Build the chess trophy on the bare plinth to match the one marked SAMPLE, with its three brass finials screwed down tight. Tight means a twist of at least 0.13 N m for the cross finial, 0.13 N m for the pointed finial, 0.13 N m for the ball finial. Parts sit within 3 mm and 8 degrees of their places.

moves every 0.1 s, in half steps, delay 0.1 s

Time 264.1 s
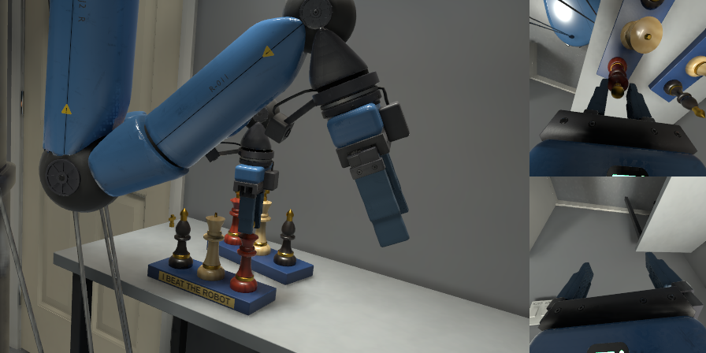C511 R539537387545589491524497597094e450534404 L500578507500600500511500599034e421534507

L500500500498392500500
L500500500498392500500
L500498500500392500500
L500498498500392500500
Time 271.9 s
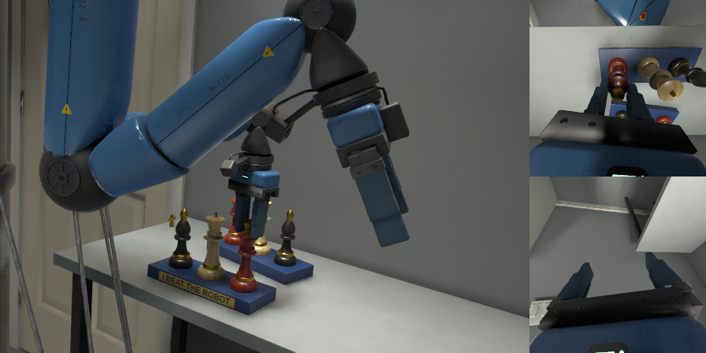C511 R539537387545589491524497597094e450534404 L500581507500600500428500569034e421534507

hold
hold
hold
hold
hold
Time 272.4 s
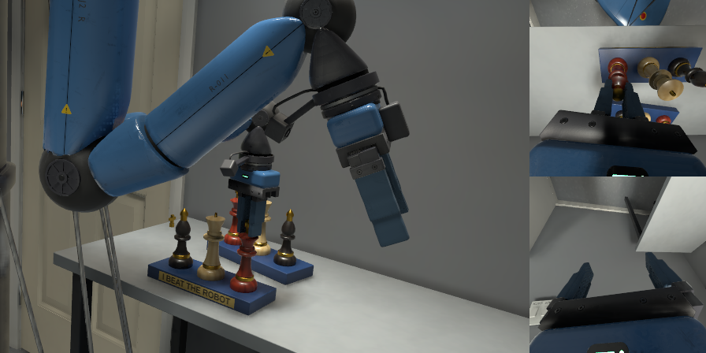C511 R539537387545589491524497597094e450534404 L500580507500600500428500569021e421534507

L500502500500504500500
L500502500500528500500
L500502500500558500500
L500502500500582500500
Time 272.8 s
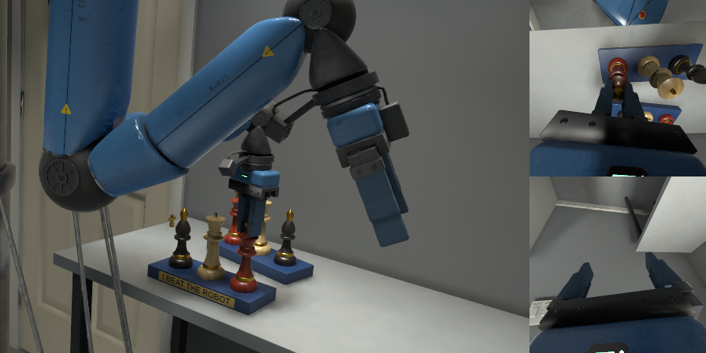C511 R539537387545589491524497597094e450534404 L500580507500600500439500579021e421534507

L500502500500598500500
L500502500500604500500
L500502500500606500500
L500502500500606500500
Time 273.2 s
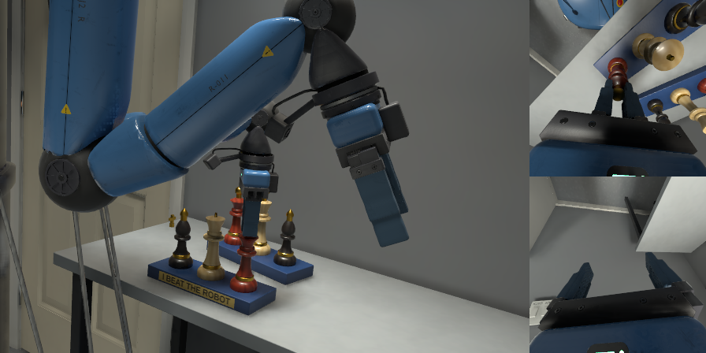C511 R539537387545589491524497597094e450534404 L500580507500600500507500600020e421534507

L498502500500604500500
L500502500500604500500
L500502500500606500500
L500502500500606500500
